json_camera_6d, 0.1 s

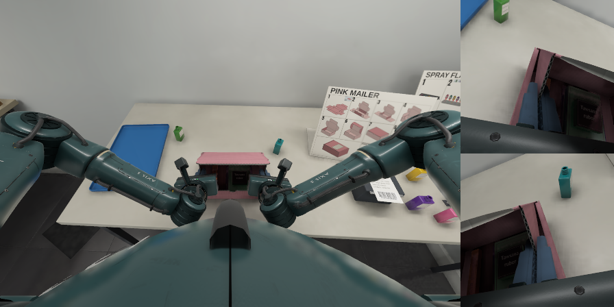R 108 64 587, 2 -29 96, 99 13 1, 2. L -93 63 588, -1 -29 96, 99 -11 -2, 2. Base. Head 0 50. Camera 597, 0 -64 -77
{"right": {"position": [0.108, 0.064, 0.587], "rotation": [0.129, -0.948, -0.292, 0.991, 0.130, 0.014], "gripper": 0.002}, "left": {"position": [-0.093, 0.063, 0.588], "rotation": [-0.115, -0.951, -0.288, 0.993, -0.113, -0.024], "gripper": 0.002}, "base": [0.000, 0.000, 0.000], "head": [0.000, 0.872]}

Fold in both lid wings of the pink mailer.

{"right": {"position": [0.108, 0.064, 0.587], "rotation": [0.128, -0.948, -0.290, 0.991, 0.129, 0.013], "gripper": 0.000}, "left": {"position": [-0.093, 0.063, 0.588], "rotation": [-0.110, -0.952, -0.287, 0.994, -0.106, -0.030], "gripper": 0.042}, "base": [0.000, 0.000, 0.000], "head": [0.002, 0.872]}
